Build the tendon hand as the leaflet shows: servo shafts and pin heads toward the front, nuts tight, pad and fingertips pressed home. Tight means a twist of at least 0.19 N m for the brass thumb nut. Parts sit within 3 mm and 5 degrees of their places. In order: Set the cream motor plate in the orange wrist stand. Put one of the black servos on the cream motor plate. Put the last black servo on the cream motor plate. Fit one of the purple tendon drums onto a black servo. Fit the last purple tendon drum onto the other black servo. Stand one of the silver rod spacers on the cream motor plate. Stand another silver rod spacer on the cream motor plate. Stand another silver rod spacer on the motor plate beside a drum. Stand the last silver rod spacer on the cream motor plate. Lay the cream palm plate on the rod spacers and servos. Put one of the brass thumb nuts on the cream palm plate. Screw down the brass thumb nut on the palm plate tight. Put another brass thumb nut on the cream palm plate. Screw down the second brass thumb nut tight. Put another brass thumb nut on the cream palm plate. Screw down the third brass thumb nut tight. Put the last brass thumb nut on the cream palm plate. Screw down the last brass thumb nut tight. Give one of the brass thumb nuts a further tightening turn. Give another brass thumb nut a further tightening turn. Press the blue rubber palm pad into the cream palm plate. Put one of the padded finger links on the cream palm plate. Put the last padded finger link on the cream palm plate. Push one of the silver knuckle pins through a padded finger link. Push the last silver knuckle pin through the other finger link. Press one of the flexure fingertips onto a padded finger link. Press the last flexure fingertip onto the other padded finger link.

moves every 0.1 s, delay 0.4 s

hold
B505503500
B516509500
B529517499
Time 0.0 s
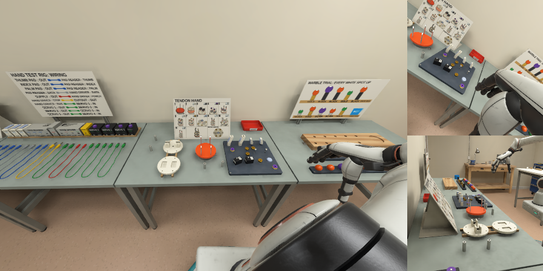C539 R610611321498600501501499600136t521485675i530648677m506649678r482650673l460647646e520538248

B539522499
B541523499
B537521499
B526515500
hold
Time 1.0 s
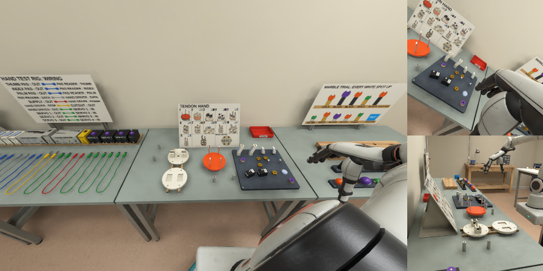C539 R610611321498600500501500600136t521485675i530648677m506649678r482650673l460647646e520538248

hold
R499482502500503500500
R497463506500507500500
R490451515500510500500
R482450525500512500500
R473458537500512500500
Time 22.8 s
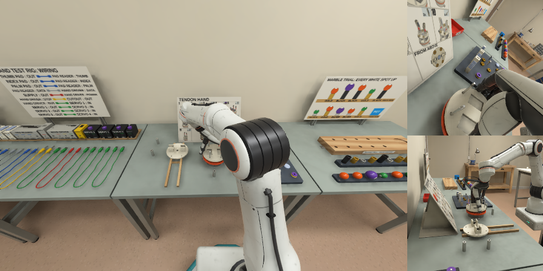C539 R514645389499600498600501503130t521487676i528640679m505638678r482637673l461636652e519548295

Rt500499500i500499500m500500499l500501500
Ri500501500m500501500r500501500
Rt501500500m500502500r500502500l500501500
Rt501500500i500502500m500502500r500503500l500503499
Rt501500500i500502500m500503500r500504500l500504498
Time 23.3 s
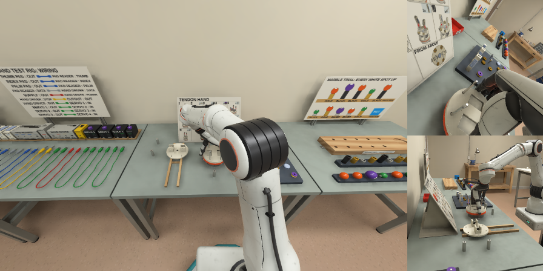C539 R514646389499600499600501503132t520486676i528641679m505638679r482637673l461636651e519548296

R501500499i501504499m500509500r500509500l500506497
Rt502501501i501505499r500509500l499510495
Rr500507500
Rt502502501
Rt502502501
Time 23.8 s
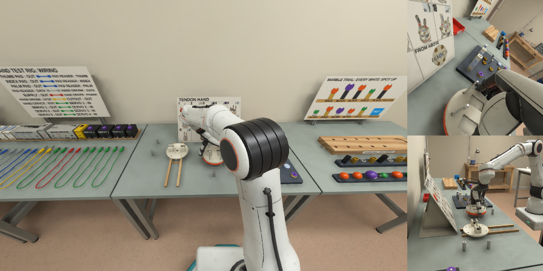C539 R514647389499600499600501503136t519483675i528643679m505641678r482640673l461638651e519548295

Rm501500500
Rt502503501
hold
Rt501503501
hold
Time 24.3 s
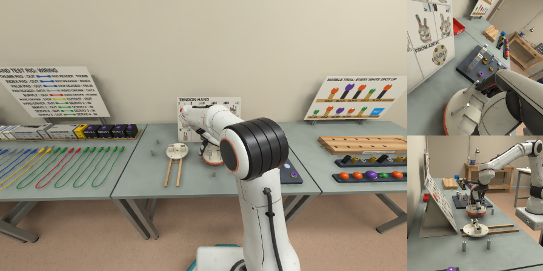C539 R514647389499600499600501503136t522483675i529647677m506649679r482650673l460647646e519548295

hold
R501483499t500503501
R500466498
R500455499m500500499
R501455500t499499499
R501460500t499498499
R501470500
R500484500
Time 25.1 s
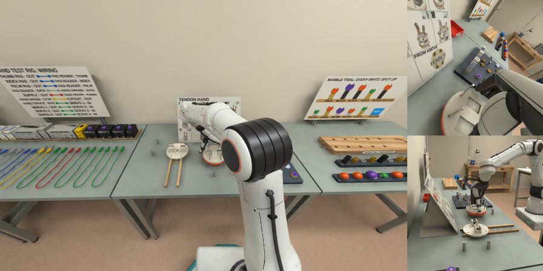C539 R514638389499600499600501503136t522486676i529647677m506649678r482650673l460647646e520546292

R501495499
hold
hold
hold
hold
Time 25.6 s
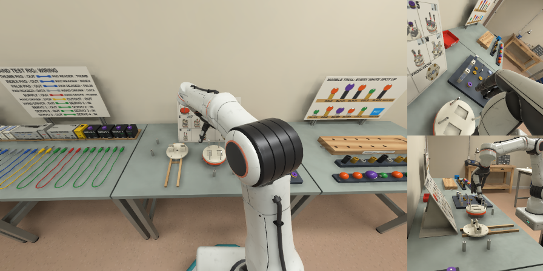C539 R514622390499600499600501503136t521485675i529647677m506649678r482650673l460647646e521545291

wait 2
Ri499502499m500486500r500495501
Ri496502499m500452490r499467498l502483507
Ri493502499m501424459r502419471l506439504
Rm503435436r503418436l510413471
Rm501466448r503451428l507433434
Ri497501499m501493473r501489453l503474438
Ri499500500m501498489r501500483l501498471
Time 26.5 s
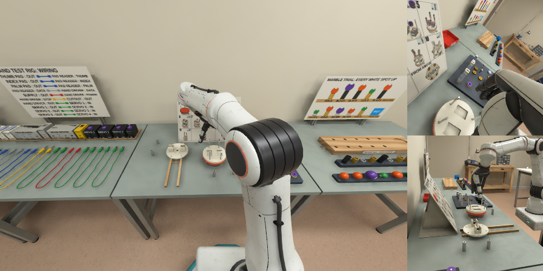C539 R514622389499600499600501503116t521485675i525647677m507596664r483606668l463621656e521545291

Rl500502493
Rr500500498l501501496
Rr500500499
hold
R506500497500504500500t500511502i500496502
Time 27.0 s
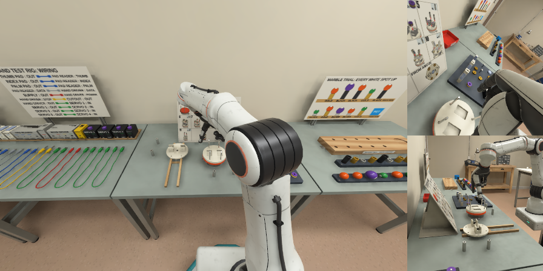C539 R514622389499600499600501503100t521484675i522649676m509563608r486557595l470554588e521545291

R517503492500512500500t500517502i500490502
R528506487501519500500t500516501i500490501
R537508483501525499500t500511500i500489500
R540508481500528499500t500510500i500489500
R543511479499530499500t500513500i500488500
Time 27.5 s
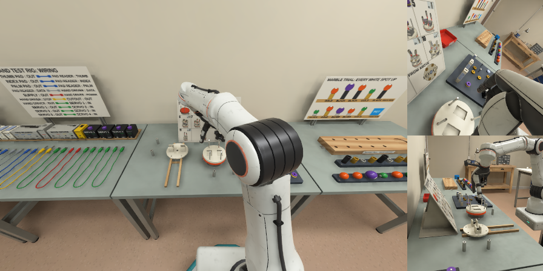C539 R515623389499600499600501499092t521491676i522645677m509562606r486557594l470555585e521545291

R543511478499530499500t500513500i500488500
R545510478500531499500t500510500i500488500
R545509478500531499500t500509500i500488500
R543510478499529499500t500509500i500488500
R539510480499526499500t500508500i500488500
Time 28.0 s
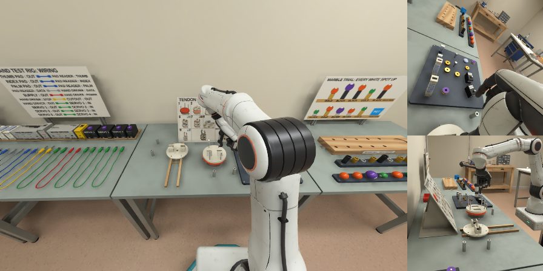C539 R538629378500600501584501446057t521515677i522623678m509562606r486557594l470555585e528545292

R532507483499522499500t500509500i500488500
R522504488499515499500t500509500i500494500
R511501494t500506499i500493499m500500498r500500499l500500499
Rt500500499i499499500m500500499r500499500l500501500
R500499499500500499500t500501500i500498500r500499500
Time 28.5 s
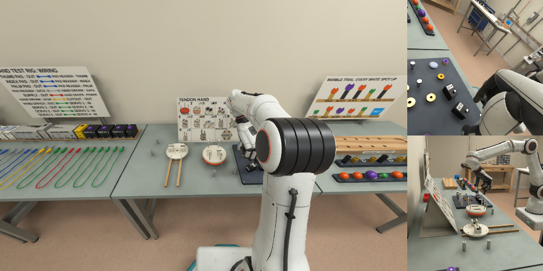C539 R558634369501600501550501413036t521527677i522606678m509562606r486557594l470555585e535545293

Rt501513498i501488498m500500498r500500498l500500498
R500500499500500500500t500500501i500499500m500500501r500501500l500499500
R499507499t500502500i500498500m500500501
R498523500t499494501i499505501l501500501
R497532500t500498500
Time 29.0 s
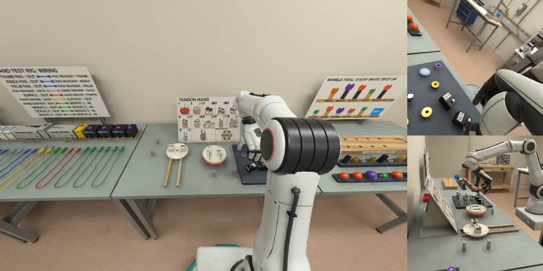C539 R562634367502600501541500409022t522536676i522597678m509562604r486557593l470556584e538546294

R498530499
R499520498
R499509498
hold
hold
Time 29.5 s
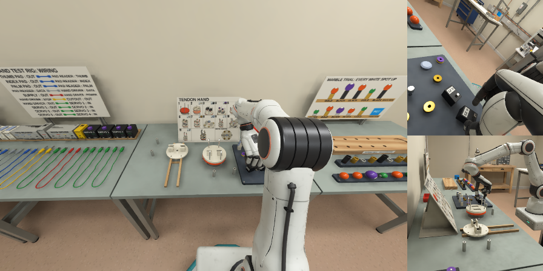C539 R561645367502600500541499409023t521535676i522598678m509562605r486557594l470555584e538547297

Rt500502500i500499500
Rt500505500i500496500
hold
Rt500504500i500496500
Rt500503500i500496500
Rt500503500i500496500
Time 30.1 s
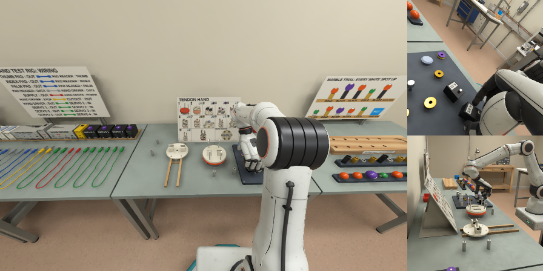C539 R561649367502600501541500409022t521536676i522597678m509562605r486557594l470555584e538548298

Rt500504500i500495500
Rt500504500i500495500
Rt500499500i500498500
Rt500505498i500494498m500500499r500500499l500500499
Rt501512497i501488496m500500496r500500496l500500497
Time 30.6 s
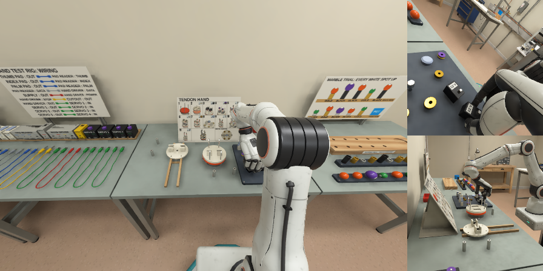C539 R561649367502600501541500409014t522541676i522592678m509562605r486557594l470555584e538548298

Rt501518495i502484495m500500495l501500496
Rm500500495r500500496l501501496
Rt501517495m500500495r500500496l501501496
R501498499i503484495m500500496r500500496
R501494499m500500496r500501496l501501497
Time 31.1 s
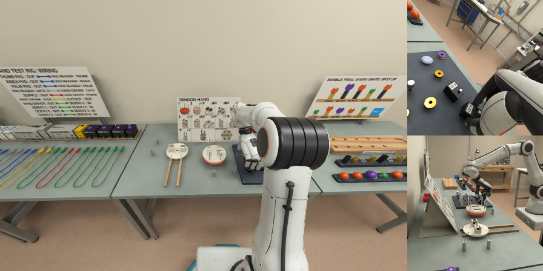C539 R561649367502600501541500409010t522543676i522588678m509562602r486557591l470555582e538548298

R501488500m500500496r500501496l500501497
R501484500
R500483499i502484495m500500496r499501496l500501497
R500488499
Rt502516496m500501497r499501497l500501498
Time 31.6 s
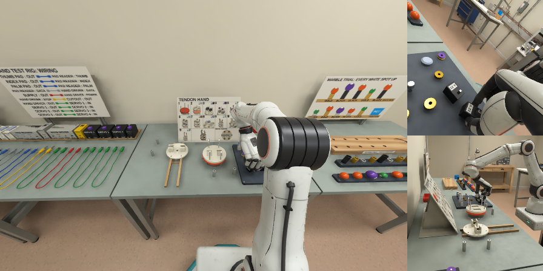C539 R561647367502600501541500409010t521544676i523588678m509562596r486558585l470557577e538548298

hold
Rm500501498r500502499l500501499
hold
hold
R499499499
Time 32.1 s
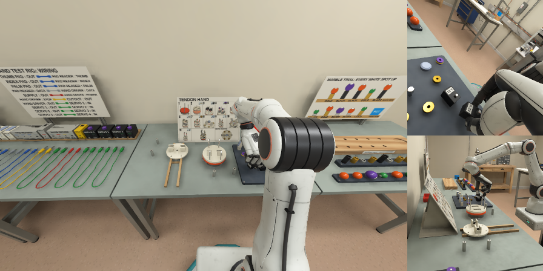C539 R561642367502600501541500409010t521544676i522588678m510563590r486559580l469559573e538547296

hold
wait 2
R495484501500494500500
R489470504500487500500
R478466507501484500500
R469473511500483500500
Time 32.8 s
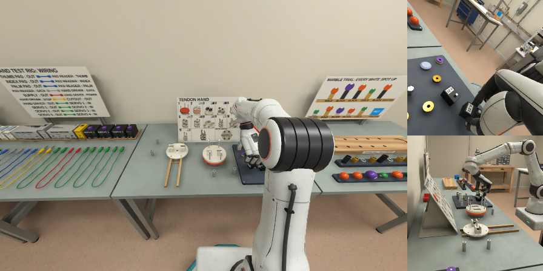C539 R561642367502600501541500409011t521544676i522588678m510564589r486560580l469559572e538547296

R462478514500482499500
R459482517500481500500
R459484517500482500500
R460485516500482500500
R460486515500482501500
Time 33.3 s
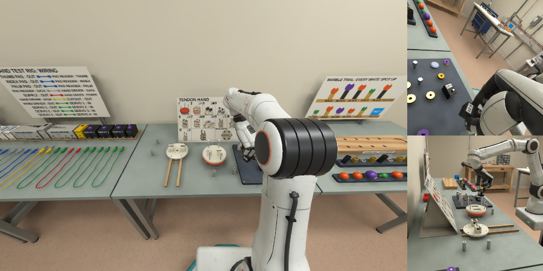C539 R552629370502600501560500420011t522544676i522588678m510564589r486560580l469559572e534545292

R459488514501482501500
R458489514501482501500
R457491513501482501500
R459500513501482501500
R462511512501481501500
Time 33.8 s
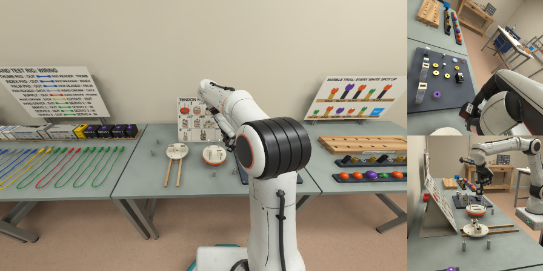C539 R530621379502600501584499445011t522544676i522588678m510564589r486560580l469559572e526546294

R476526507501482501500
R491537503501483501500
R499538501502485501500
R500531499502488501500
R501518498
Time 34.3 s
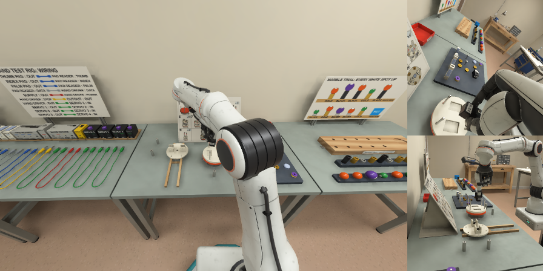C539 R507620387501600501597499477011t522544676i522588678m510564589r486560580l469559572e517549296

hold
R502498499501500501500
R501499499
hold
hold
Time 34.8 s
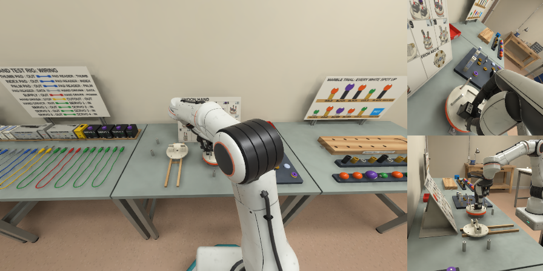C539 R504637388501600502600499501011t522544676i522588678m510564589r486560580l469559572e517548293

hold
R502499499
hold
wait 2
R503502500
R504506500499500500500
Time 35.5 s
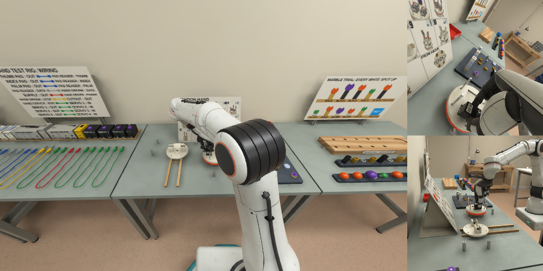C539 R504637388500600503600500501011t522544676i522588678m510564589r486560580l469559572e517547293

R504505500
R503501501
hold
R500498499
R499498498
R499498497
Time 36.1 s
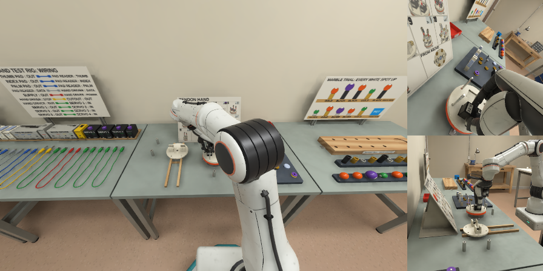C539 R506639388500600502600500501011t522544676i522588678m510564589r486560580l469559572e517548294

R501499497
hold
R503500499
R503500499
R501503500
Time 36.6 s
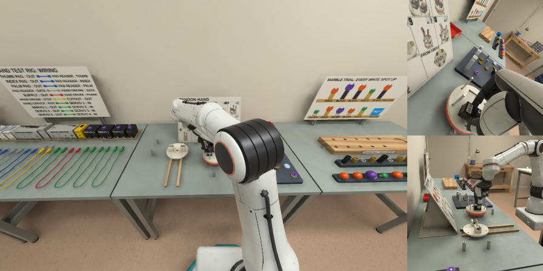C539 R505639388500600502600500501011t522544676i522588678m510564589r486560580l469559572e517548294

R499505500
hold
hold
R501499499
hold
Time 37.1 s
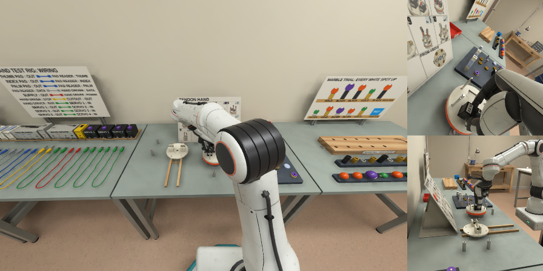C539 R505640388500600502600500501011t521544676i522588678m510564589r486560580l469559572e517548295

Rt502513497i502488497r500501499
Rt501504499i501496499
Rt500499500i500501500r500499500
Rt500499500r500499500
Rt500498500i500502500
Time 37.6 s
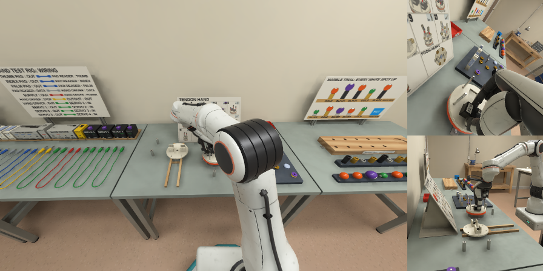C539 R505641388500600502600500501011t522544676i523588678m510564589r486561580l469559572e516548295

Rt500498500i500502500
Rt500497500i500502500
Rt500498500m500499503r500500502l500499502
Ri499502500m500499508r500499502
Rm500497510r500498508l501497507
Rm499499506r500498506l501499504
Rm499500503l501498507
Rm500500503r500500503l501499506
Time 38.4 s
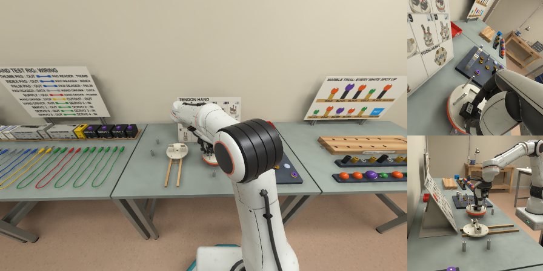C539 R505641388500600502600500501017t521539676i522592678m510563589r486560580l469559573e516548295

R501496499m500499505r500500503
R500484499m500500503r500500503
R502471499500501500500t500497500i500503500m500500503r500500503l500500501
R509466497500508500500t500496500i500504500m500501502r500500503
R520470494500516500500t500496500m500501503
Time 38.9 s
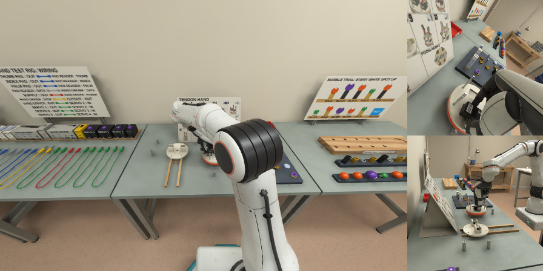C539 R505641388500600502600500501017t521539676i522594678m509561599r486558588l469556582e516548295

R537482490500523500500
R552495485500528500500
R559504484499532500500
R561506484499533500500
R561508484499532499500
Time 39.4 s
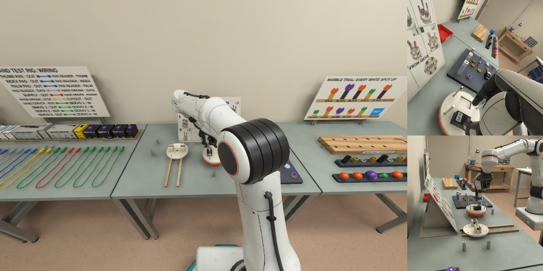C539 R509628387500600502599500489023t521536676i522598678m509561604r486557593l469556584e518547293

R563508481499533499500
R561508481499533499500
R561509482499533500500
R558511484498531500500
R553510486498528499500
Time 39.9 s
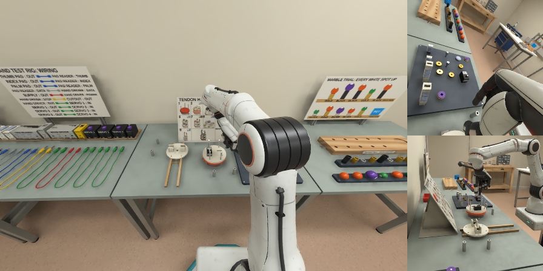C539 R542629379501600502574501432024t521535676i522599678m509561605r486558593l469556584e531547296

R545507488499523499500
R533504491500516499500
R518501494500509499500
hold
R500499499
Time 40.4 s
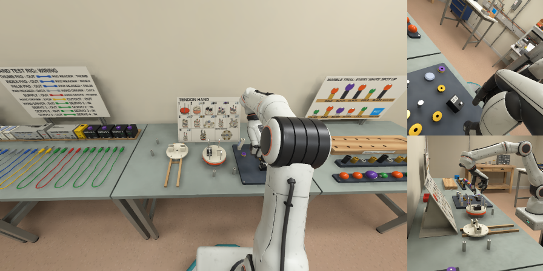C539 R573634371502600500525499403024t521535676i522599678m509561605r486558593l469556584e544550301

hold
hold
hold
R499499499
hold
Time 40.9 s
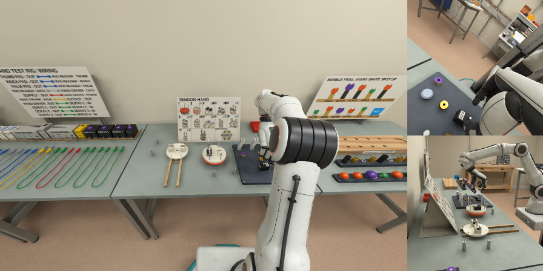C539 R580635369502600500513499401024t521535676i522599678m509561605r486558593l469556584e547551302

hold
hold
R499514498
R498528497
R499530497
R501522498
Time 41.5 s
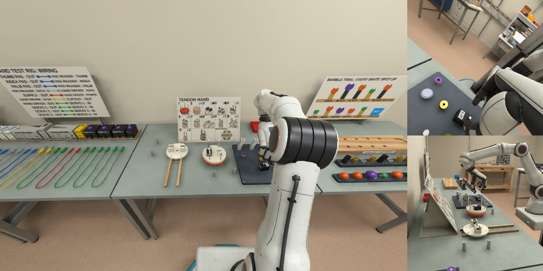C539 R579635369502600500514499401024t521535676i522599678m509561605r486558593l469556584e547551302

R501512498
hold
R500498499
hold
Rt500503500i499497500
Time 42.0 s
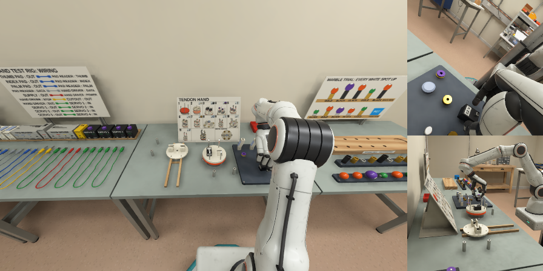C539 R579648368502600499514499401024t521535676i522599678m509561605r486558593l469556584e547553304

Rt500506500i499495500
Ri500494500
Rt500504500i500494500
Rt500504500i501494500
Ri500494500
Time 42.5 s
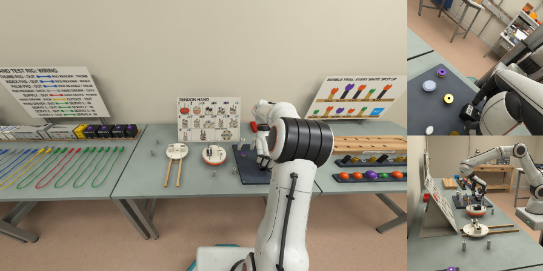C539 R579648368502600500514499401022t521536676i521597678m509561605r486558593l469556584e547552304

Rt500504500i501494500
Rt500502499i500496498
R500500499t501509498i502490497m500501497r500500498l501500498
Rt501516496i502485495m500499495r500500496l501501496
Rt501518495i502484495m500500495
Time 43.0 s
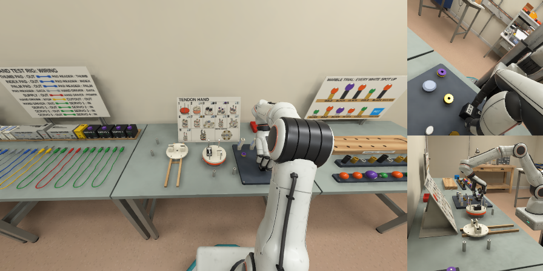C539 R579648368502600500514499401012t521542677i522589679m509561605r486558593l469556584e547552304

Rt501518495i502483495m500500495r499500496l501501496
R500498499m500500495r499500496l501501497
R499493499t502517495m500500496r500501496l501501497
R499488499m500500496r500501496l500501497
R499484498m500500496r500501496l500501497
